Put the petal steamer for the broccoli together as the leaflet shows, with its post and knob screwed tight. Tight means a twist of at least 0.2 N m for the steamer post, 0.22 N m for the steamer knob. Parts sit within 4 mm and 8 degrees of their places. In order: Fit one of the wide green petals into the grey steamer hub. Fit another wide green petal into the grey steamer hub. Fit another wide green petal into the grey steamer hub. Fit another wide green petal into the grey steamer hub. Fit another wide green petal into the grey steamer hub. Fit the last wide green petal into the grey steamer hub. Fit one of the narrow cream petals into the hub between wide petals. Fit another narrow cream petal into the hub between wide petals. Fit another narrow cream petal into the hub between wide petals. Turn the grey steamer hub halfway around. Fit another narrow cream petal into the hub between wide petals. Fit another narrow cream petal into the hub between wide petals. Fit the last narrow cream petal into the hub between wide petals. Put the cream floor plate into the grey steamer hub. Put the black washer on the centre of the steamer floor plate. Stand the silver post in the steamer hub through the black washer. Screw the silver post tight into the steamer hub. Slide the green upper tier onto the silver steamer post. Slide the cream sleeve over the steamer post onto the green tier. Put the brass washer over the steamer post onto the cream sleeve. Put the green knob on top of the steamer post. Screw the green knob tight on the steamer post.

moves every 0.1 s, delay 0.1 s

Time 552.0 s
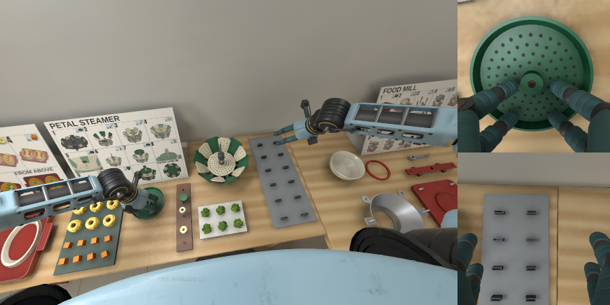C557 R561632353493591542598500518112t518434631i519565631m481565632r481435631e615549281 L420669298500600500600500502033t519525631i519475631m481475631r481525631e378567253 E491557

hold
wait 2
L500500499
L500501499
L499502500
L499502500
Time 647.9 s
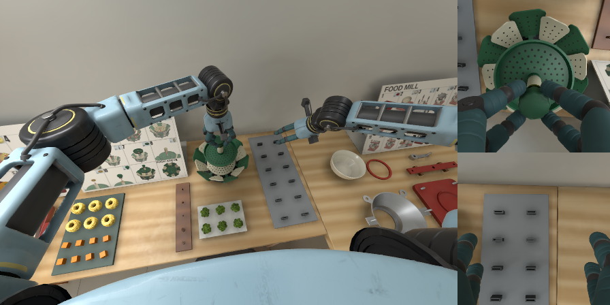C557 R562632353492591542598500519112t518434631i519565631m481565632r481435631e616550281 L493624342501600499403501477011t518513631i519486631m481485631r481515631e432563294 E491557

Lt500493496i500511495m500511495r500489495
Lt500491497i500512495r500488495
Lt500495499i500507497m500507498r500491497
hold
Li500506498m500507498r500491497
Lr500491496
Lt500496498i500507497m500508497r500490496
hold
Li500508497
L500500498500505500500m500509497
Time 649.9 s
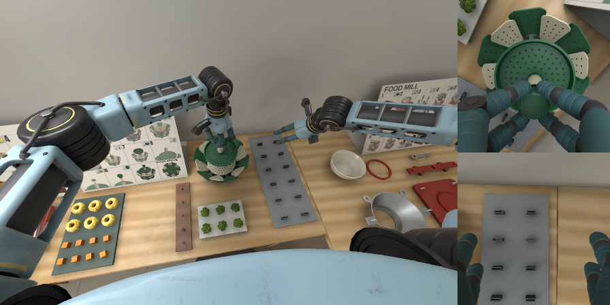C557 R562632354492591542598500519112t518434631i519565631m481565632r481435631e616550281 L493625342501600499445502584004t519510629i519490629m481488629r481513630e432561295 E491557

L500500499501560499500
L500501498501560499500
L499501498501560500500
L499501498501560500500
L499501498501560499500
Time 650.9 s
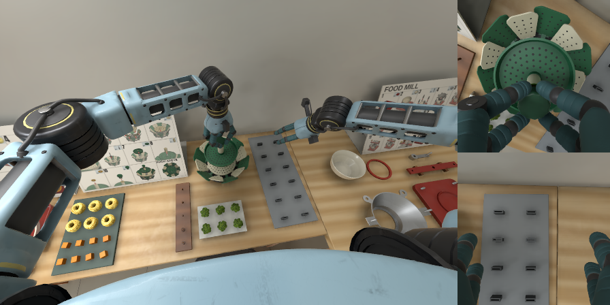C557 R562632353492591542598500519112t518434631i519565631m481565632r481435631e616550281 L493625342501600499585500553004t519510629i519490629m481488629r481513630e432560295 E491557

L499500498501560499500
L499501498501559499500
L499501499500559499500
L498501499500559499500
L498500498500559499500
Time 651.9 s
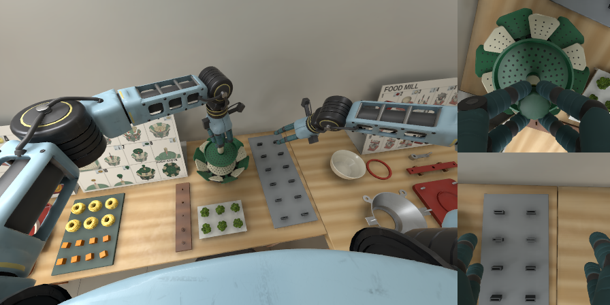C557 R562632353492591542598500519112t518434631i519565631m481565632r481435631e616550281 L493625342501600499543499410004t519510629i519490629m481489629r481513630e432559295 E491557

L498501499501559500500
L498501499501559500500
L498500499500559499500
L498501499500554499500
L498501499500546499500
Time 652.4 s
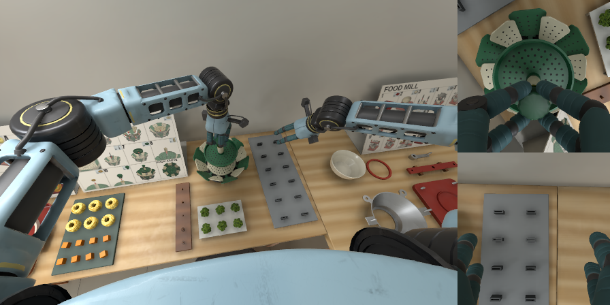C557 R562632354492591542598500519112t518434631i519565631m481565632r481435631e616550281 L493625342501600499462500407004t519510629i519490629m481489629r481513630e432558295 E491557

L498501499500532500500
L498501499500518500500
hold
hold
hold
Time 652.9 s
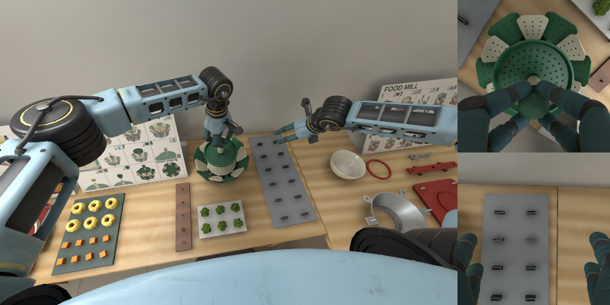C557 R562632354492591542598500519112t518434631i519565631m481565632r481435631e616550281 L493625342501600499432500427004t519510629i519490629m481489629r481512630e432558295 E491557

hold
L499499499500500500500t500497499i500507497m500507497r500491496
Lt500504500i500499499m500499499r500499499
Lt500512502i500489502m500490502r500509501
Lt499515502i500486502m500487502r500512501
Lt499514501i500484502m500486502r500513501
Lt500507500i500490501m500491501r500508501
Lt500502500i500496500m500497500r500503500
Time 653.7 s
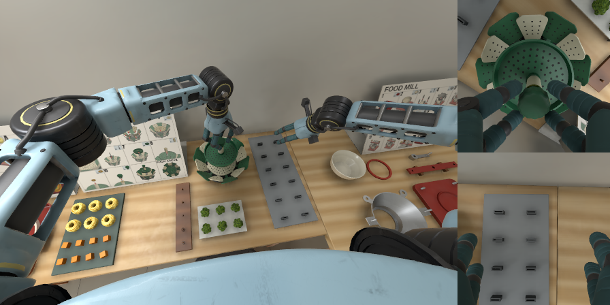C557 R562632353492591542598500519112t518434631i519565631m481565632r481435631e616550281 L493625342501600498431500427029t519524631i519478631m481478631r481522631e433558295 E491557

Lt500499500
L499500499500494500500i500501500
L498500499500483500500
L498501500500467500500
L498500500500450501500
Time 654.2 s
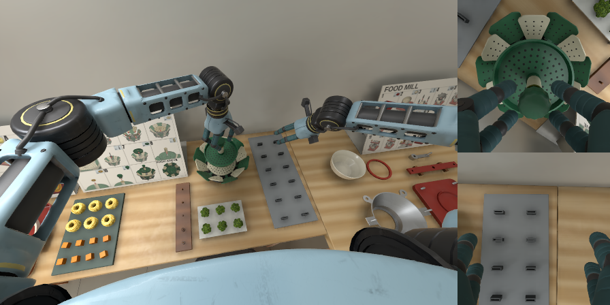C557 R562632353492591542598500519112t518434631i519565631m481565632r481435631e616550281 L493625342501600498439499421034t518525631i519475631m481475631r481525631e433558295 E491557

L498499499500437501500
L499499499500431501500
L499499498500429501500
L499499498500428501500
L499499498499428500500
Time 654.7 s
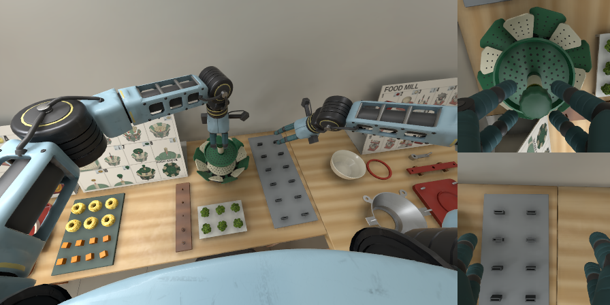C557 R562632353492591542598500519112t518434631i519565631m481565632r481435631e616550281 L493625342501600499513499401034t518525631i519475631m481475631r481525631e433559295 E491557

L499499498499428500500
L499499498499428500500
L499499498499428501500
L499499498500428501500
L500499499500428501500
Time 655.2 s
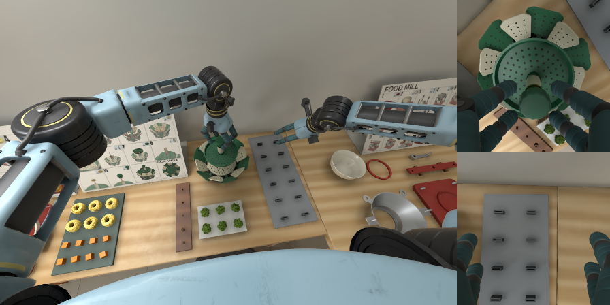C557 R562632353492591542598500519112t518434631i519565631m481565632r481435631e616550281 L493625342501600498591498459034t518525631i519475631m481475631r481525631e432559295 E491557

L500499499499428501500
L500499499499428501500
L499499499499428501500
L499499499499428501500
L499499499499428501500
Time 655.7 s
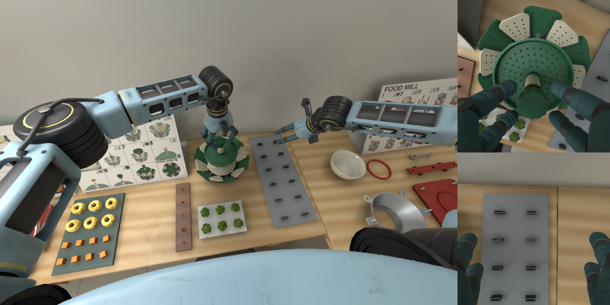C557 R562632353492591542598500519112t518434631i519565631m481565632r481435631e616550281 L493624342501600498583500556034t518525631i519475631m481475631r481525631e432560295 E491557

L499499498499428501500
L499498498499428501500
L499498498499428501500
L499498498499428501500
L499499498499428501500
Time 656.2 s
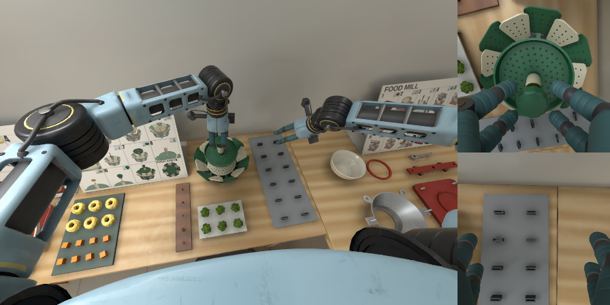C557 R562632353492591542598500519112t518434631i519565631m481565632r481435631e616550281 L493624342501600498496502600034t518525631i519475631m481475631r481525631e432560295 E491557

L499499498499428501500
L499499498499428501500
L499499499499428501500
L499499499499428501500
L499499499500434501500
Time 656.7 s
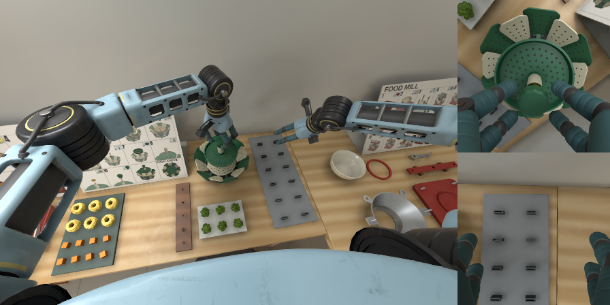C557 R562632353492591542598500519112t518434631i519565631m481565632r481435631e616550281 L493624342501600499413502549034t518525631i519475631m481475631r481525631e432561295 E491557

L500500499500445501500
L500500499500461500500
L499500499500478500500
L499499498
L499499498500497500500
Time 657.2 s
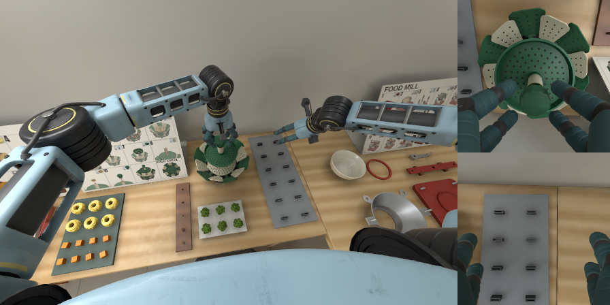C557 R562632353492591542598500519112t518434631i519565631m481565632r481435631e616550281 L493624342501600499402501480034t518525631i519475631m481475631r481525631e433562295 E491557

hold
hold
L499500499t500497500i500503500m500503500r500497500
L499501499t500497499i500506499m500505499r500496499
Lt500496500i500505500m500504500r500496500
Lt500489500i500512500m500511500r500489500
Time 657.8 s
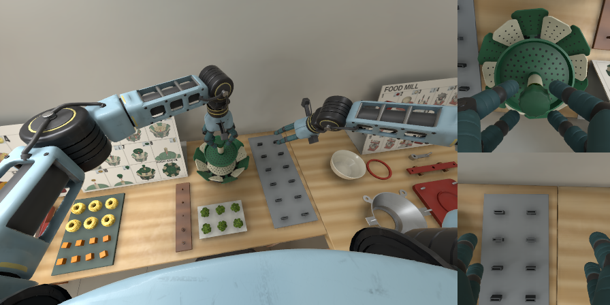C557 R562632353492591542598500519112t518434631i519565631m481565632r481435631e616550281 L493624342501600499403501477028t518523631i519478631m481477631r481523630e433562295 E491557

Lm500511501r500490501
Lt500493500i500505500m500507500r500491500
Lt500501500i500504500m500505500r500496500
L499500499t500497499i500505498m500503498r500498499
Lt500494498i500510496m500508497r500494497
Lt500492497i500511495m500509496r500491496
Li500510496m500507497
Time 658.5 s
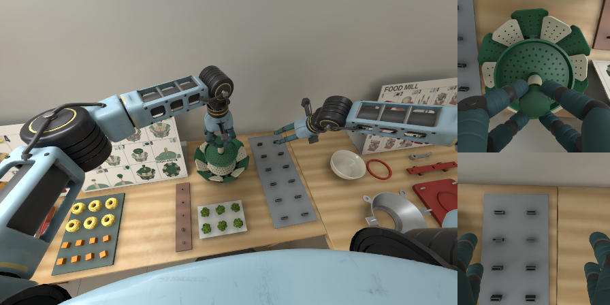C557 R562632353492591542598500519112t518434631i519565631m481565632r481435631e616550281 L493624342501600499403501477011t519514631i519487631m481489630r481513630e433562295 E491557

hold
Lm500505498
Li500510496r500494498
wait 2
L499499499500505500500
L499500499500514500500
L499501499501527499500
L499502499501541499500
L499502499501551499500
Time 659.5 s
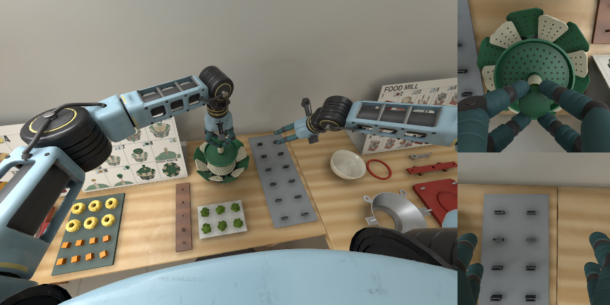C557 R562632353492591542598500519112t518434631i519565631m481565632r481435631e616550281 L493624342501600499401501490009t519513630i519488631m481490630r481512630e433562295 E491557

L499502499501557500500t500494498i500511496m500508497r500492497
L499502499501559500500t500493498i500512495m500509496r500490496
L499501499500560500500t499492497i500514494m500510495r500489495
L498501499500560499500
L498501499500560499500
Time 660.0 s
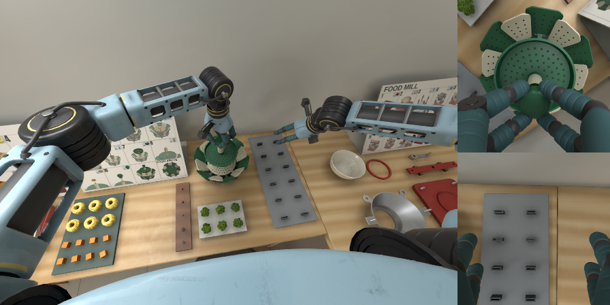C557 R562632354492591542598500519112t518434631i519565631m481565632r481435631e616550282 L493625342501600499421501561008t519512630i519488631m481491629r481511630e433561295 E491557

L498502499501560499500
L499502499501560499500
L499501499501559499500
L499501500501559499500
L499501500501560499500
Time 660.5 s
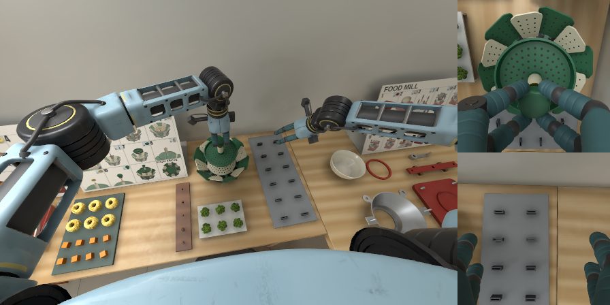C557 R562632354492591542598500519112t518434631i519565631m481565632r481435631e616550282 L493625342501600498493502600008t519512630i519488630m481491629r481510629e433561295 E491557

L499501500501560499500
L499502499501560499500
L499501499501560499500
L500501499501560499500
L500501499500560499500
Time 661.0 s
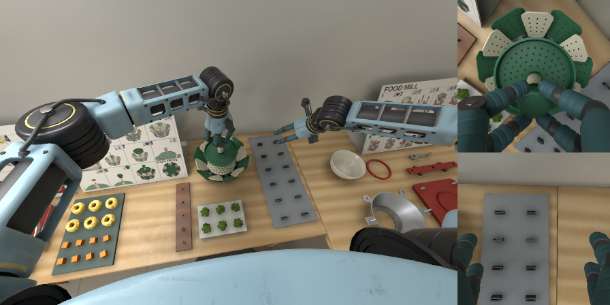C557 R562632354492591542598500519112t518434631i519565631m481565632r481435631e616550282 L493625342500600499569501572008t519512630i519488630m481491629r481510629e433560295 E491557

L500501499500560499500
L500502499500560499500
L500501499500560498500
L500501498500560498500
L500501498500560499500
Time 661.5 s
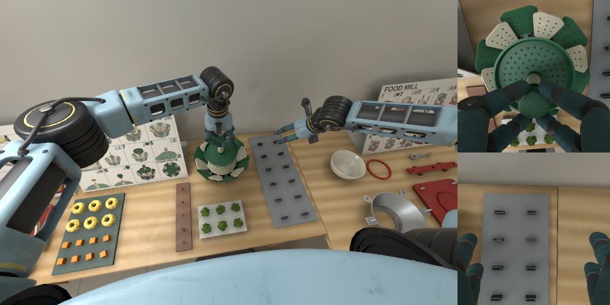C557 R562632354492591542598500519112t518434631i519565631m481565632r481435631e616550281 L493625342500600499600500496008t519512630i519488630m481491629r481510629e433559295 E491557

L500501498500560499500
L499502498501560499500
L499501498500560499500
L499501498500560499500
L499502498500560499500
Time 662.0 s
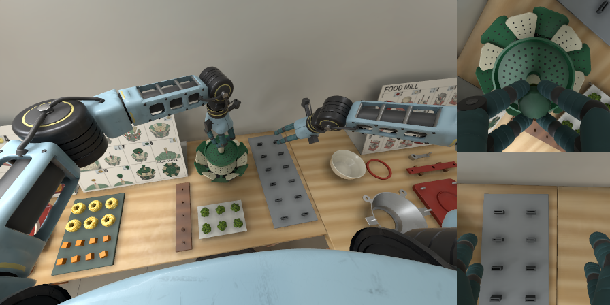C557 R562632353492591542598500519112t518434631i519565631m481565632r481435631e616550281 L493625342501600499564499423007t519511630i519488630m481492628r481511629e433559295 E491557

L499502498500560499500
L499501498501560499500
L499501498501560499500
L499502499501560499500
L499502499500555500500
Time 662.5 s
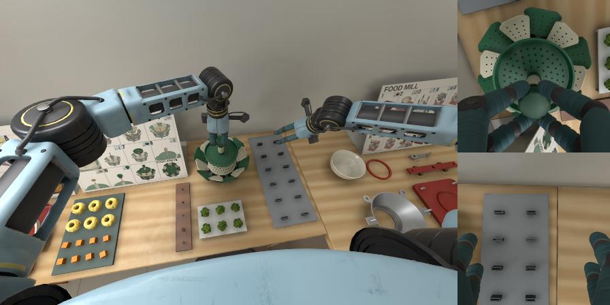C557 R562632354492591542598500519112t518434631i519565631m481565632r481435631e616550281 L493625342501600499478500402007t519511629i519488630m481492628r481511629e432558295 E491557

L499501499500546500500
L499501498500533500500
L499501498500519500500
hold
hold
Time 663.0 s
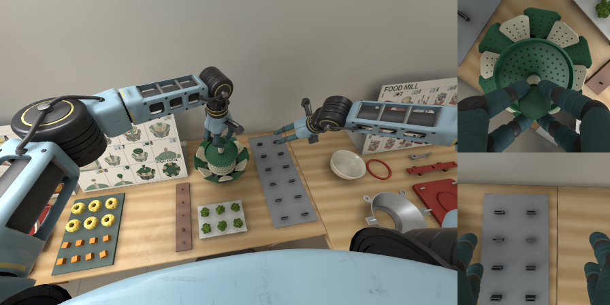C557 R562632354492591542598500519112t518434631i519565631m481565632r481435631e616550281 L493625342501600499433500425007t520511629i519488630m481492628r481510629e433558295 E491557

L499499499500500500500
hold
hold
hold
hold
hold
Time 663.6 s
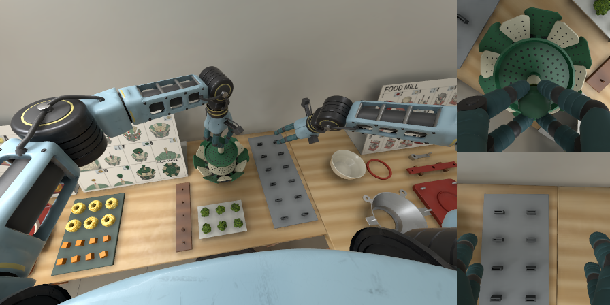C557 R562632353492591542598500519112t518434631i519565631m481565632r481435631e616550281 L493625342501600499432500426007t520511630i519488630m481492628r481511629e433558295 E491557

Lt499496499i500510496m500505498r500493497
Lt499504500i500499499m500495501r500503500
Lt499512501i500489500m500485502r500512501
Lt499513502i500487501m500483503r500514502
L499500498t499513501i500486501m500482502r500515502
Lt500506501i500493501m500491501r500508501
Lt500502500m500497500r500503500
Lt500499500
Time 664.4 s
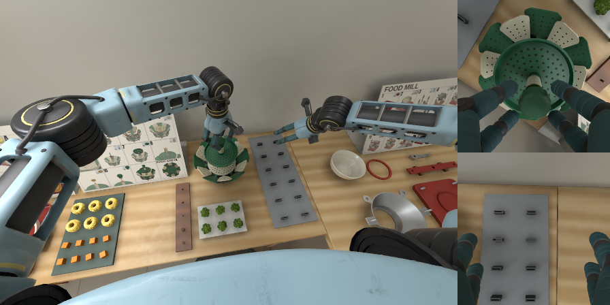C557 R562632353492591542598500519112t518434631i519565631m481565632r481435631e616550281 L493625342501600499432500427035t518526631i519475631m481474631r481525631e433558295 E491557

L499499499500492500500m500501500r500499500
L499499499500482500500i500501500
L500499499500465500500
L500499498500451500500
L499499498500440501500
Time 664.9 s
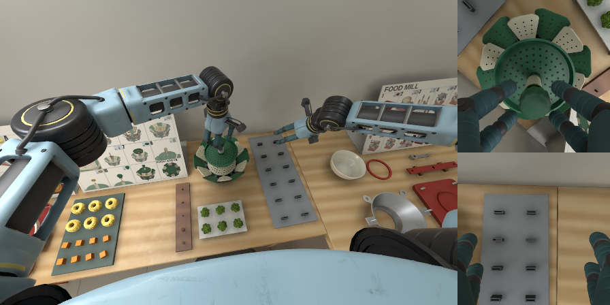C557 R562632353492591542598500519112t518434631i519565631m481565632r481435631e616550281 L493625342501600499451499413034t519525631i519475631m481475631r481525631e433558295 E491557

L498499498499435501500
L498499499499433501500
L499499499499433501500
L499499499500433501500
L499499498500433501500
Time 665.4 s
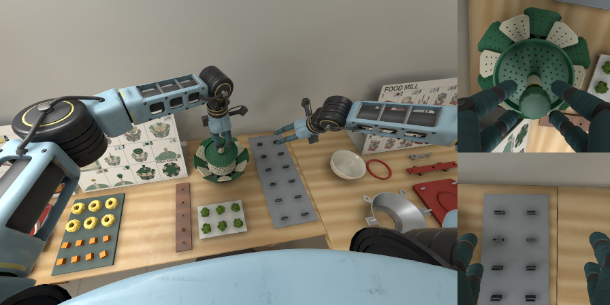C557 R562632353492591542598500519112t518434631i519565631m481565632r481435631e616550281 L493625342501600498539498408034t519525631i519475631m481475631r481525631e433559295 E491557

L499498498500440501500
L499498497500451500500
L499498498500467500500
L499499498
L499499498500493500500
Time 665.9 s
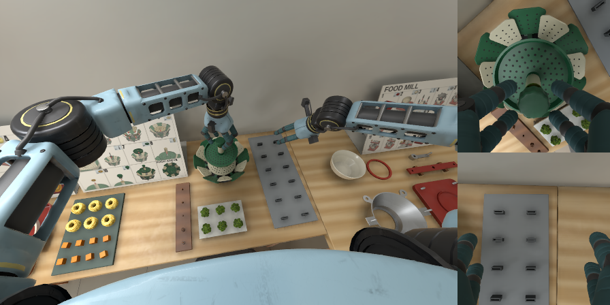C557 R562632353492591542598500519112t518434631i519565631m481565632r481435631e616550281 L493624342501600499590499457034t519525631i519475631m481475631r481525631e432559295 E491557

hold
hold
L499500499
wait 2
Lt500495500i500506500m500505500r500495500
hold
Lt500495500i500506500r500495500
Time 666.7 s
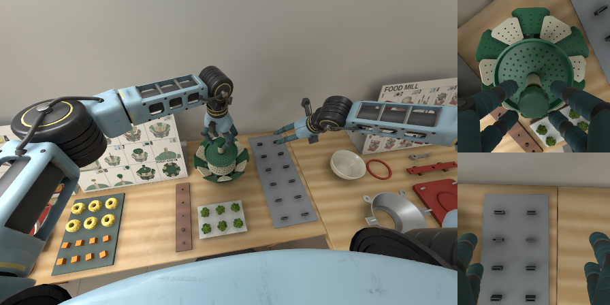C557 R562632353492591542598500519112t518434631i519565631m481565632r481435631e616550281 L493624342501600499591499460030t519523631i519477631m481476631r481523631e432559295 E491557

Lt500494500i500506500m500505500r500495500
Lt500495500i500506500m500505500r500495500
Lt500495500i500506500r500495500
Lt500494500i500506500m500505500r500495500
Lt500495500i500506500m500505500r500495500
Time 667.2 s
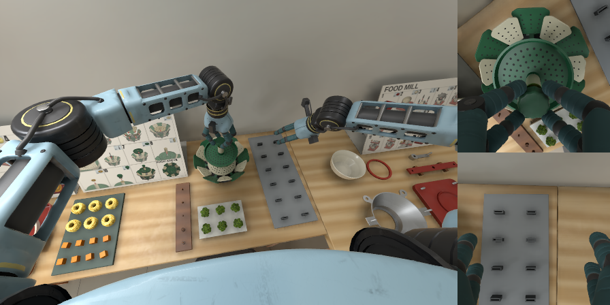C557 R562632353492591542598500519112t518434631i519565631m481565632r481435631e616550281 L493624342501600499591499460014t519515631i519486631m481483631r481516631e432559295 E491557

Lt500494500i500501500r500495500
Lt500498499i500504498m500502499r500497499
Lt500486493i500523488m500521490r500479489
Lt500477486i500536477m500534479r500466478
Li500533478
Lt499482490i500530480r500468480
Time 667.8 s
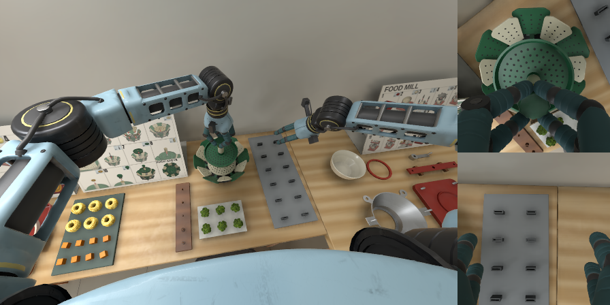C557 R562632353492591542598500519112t518434631i519565631m481565632r481435631e616550281 L493625342501600499591499460000t520504627i519493630m481490629r481512630e432559295 E491557

Li500530479m500530481r500467479
Li500529480m500528482r500468480
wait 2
L499499498
L499502498
L499505498
L499507498i500530479m500530481r500467479
L499509498t498482489i500534475m500533477r500463475
Lt498479486i500537470m500536472r500460470
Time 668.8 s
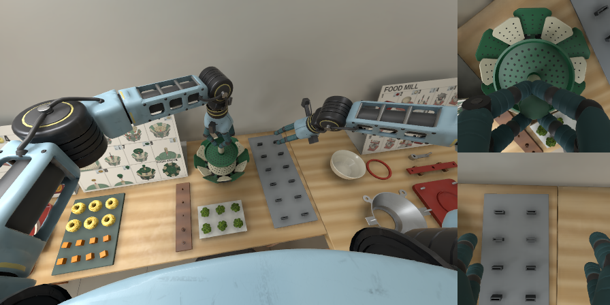C557 R562632353492591542598500519112t518434631i519565631m481565632r481435631e616550281 L493625342501600499591499460000t520504627i519493629m481491629r481512630e433559295 E491557

Lt498478485i500539467m500538469r500459467
hold
Lm500537470
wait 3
L499507498500502500500
L499507498500504500500
L499508498499505500500
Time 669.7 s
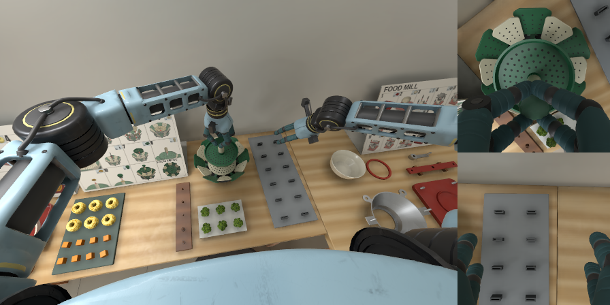C557 R562632354492591542598500519112t518434631i519565631m481565632r481435631e616550282 L493625343501600499591499459000t520504627i519493629m481492628r481511630e433559296 E491557

L500508498499505500500
hold
hold
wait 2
L500508498500502501500
L500507498500504501500
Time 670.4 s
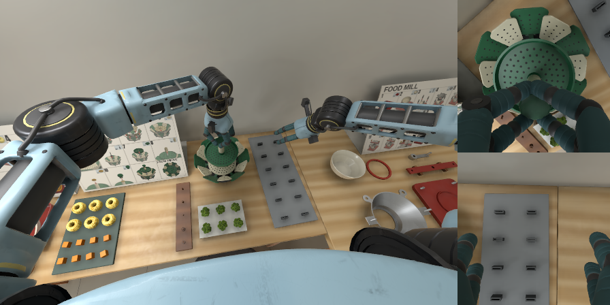C557 R562632354492591542598500519112t518434631i519565631m481565632r481435631e616550282 L493625343501600499589498455000t520503627i519493629m481492628r481511630e433559296 E491557

L500508498500505500500
L500508498499506500500
hold
hold
hold
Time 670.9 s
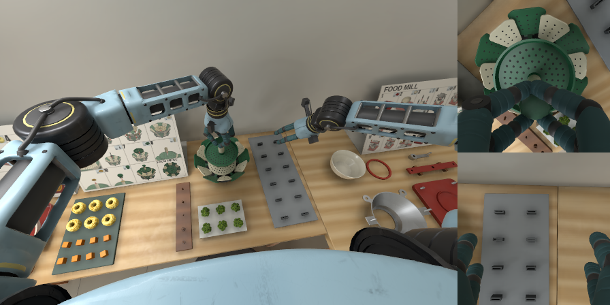C557 R562632354492591542598500519112t518434631i519565631m481565632r481435631e617550282 L493625343501600499587499450000t521503627i519493629m481493628r481511630e433559296 E491557

hold
L500508498500502500500
L500507498500503500500
L500508498500504500500
L500508498499505500500
L500508498499505500500
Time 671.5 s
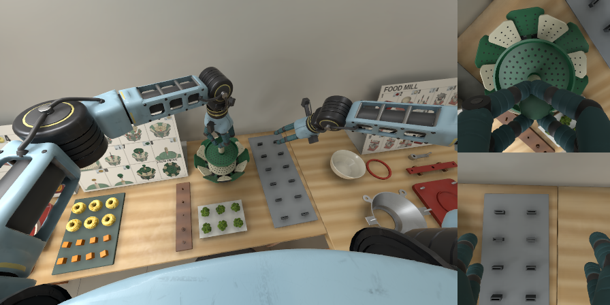C557 R562632354492591542598500519112t518434631i519565631m481565632r481435631e616550282 L493625343501600499585499448000t521503627i519493629m481493628r481511630e433559296 E491557

hold
L500508498500503501500
hold
hold
hold
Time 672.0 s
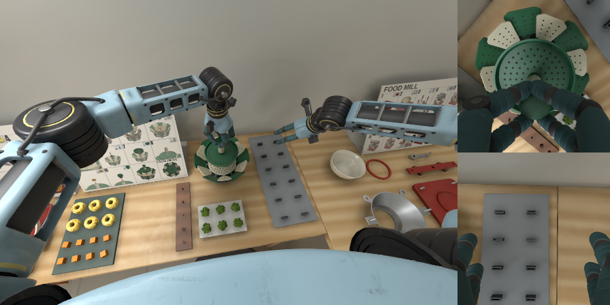C557 R562632354492591542598500519112t518434631i519565631m481565632r481435631e616550282 L493625343501600499583499444000t521503627i519493629m481493628r481511630e433559296 E491557

L500508498499502500500
L500508498499503500500
L500508498499505500500
L500508498500506500500
hold
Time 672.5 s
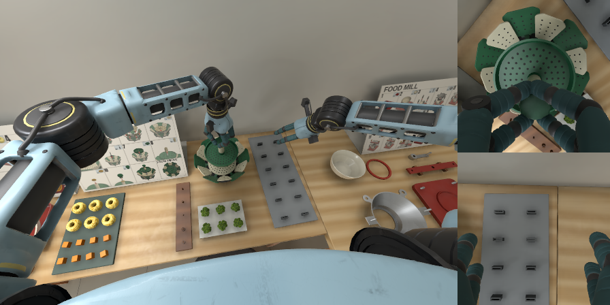C557 R562632354492591542598500519112t518434631i519565631m481565632r481435631e616550282 L493625343501600499581499441000t521503627i519493629m481493628r481511630e433559296 E491557

hold
hold
hold
L500508498499502500500
L500508498499504500500
L500508498499505500500
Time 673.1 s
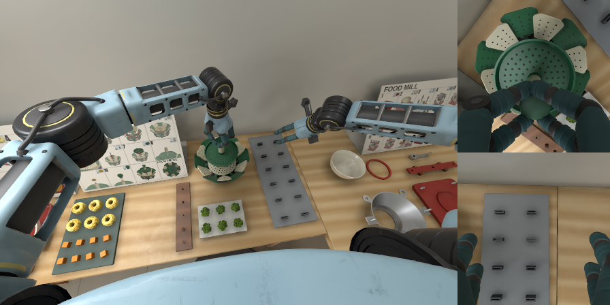C557 R562632354492591542598500519112t518434631i519565631m481565632r481435631e616550282 L493625343501600499579499439000t521503627i519493629m481493628r481511630e433559296 E491557

L500508498500506500500
L500508498500505500500
hold
hold
hold
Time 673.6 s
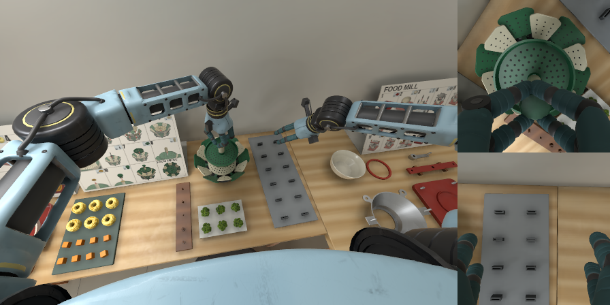C557 R562632354492591542598500519112t518434631i519565631m481565632r481435631e616550282 L493625343501600499576499435000t521503627i519493629m481493628r481511630e433559296 E491557

hold
L500508498499503501500
L500508498499505501500
L500508498500507500500
L500508498500507500500
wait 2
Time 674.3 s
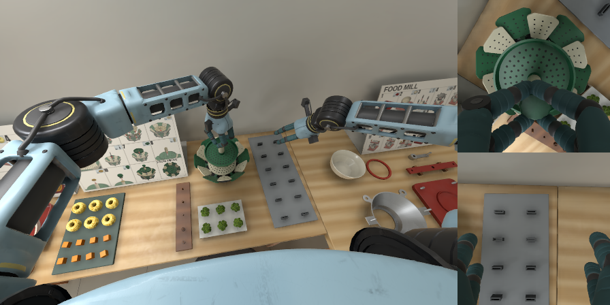C557 R562632354492591542598500519112t518434631i519565631m481565632r481435631e616550282 L493625343501600499572499431000t521503627i519493629m481493628r481511630e433559296 E491557

hold
hold
L500509498500502500500
L500508498500504500500
L500508498499506500500
L500509498499507500500
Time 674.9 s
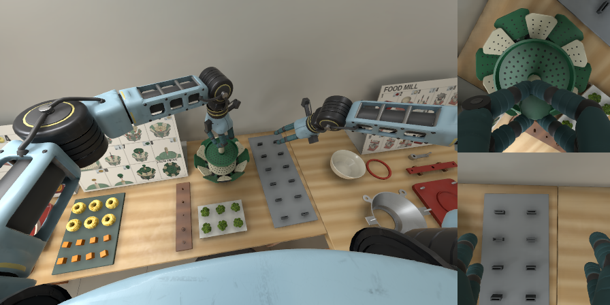C557 R562632354492591542598500519112t518434631i519565631m481565632r481435631e616550282 L493625343501600500570499429000t521503627i519493629m481493628r481511630e433559296 E491557

hold
L500509498500504500500
hold
hold
hold
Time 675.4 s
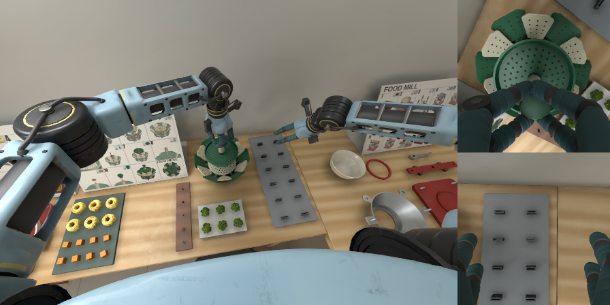C557 R562632354492591542598500519112t518434631i519565631m481565632r481435631e616550282 L493625343501600499566498425000t521503627i519493629m481493628r481511630e433559296 E491557

L500508498499502501500
L500509498500504501500
L500508498500506500500
L500509498500507500500
hold
